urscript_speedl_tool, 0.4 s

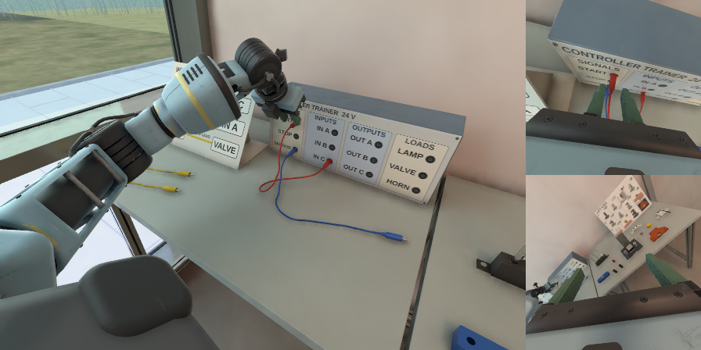R 327 11 -328, 61 42 67, 53 42 -74, 110. L 72 273 620, 39 76 52, 81 -1 -59, 28. Base. Head 45 36. Camera 423, 0 59 81, 100 0 0

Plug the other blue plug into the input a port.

speedl(in_tool([0.000, 0.000, 0.000, 0.00, 0.00, 0.00]), a=5) # right
rq_move(0) # right
speedl(in_tool([-0.080, 0.151, -0.129, -0.45, 0.01, 0.53]), a=5) # left
rq_move(191) # left
set_base([0.000, 0.000, 0.000])
set_head([0.00, 0.00])
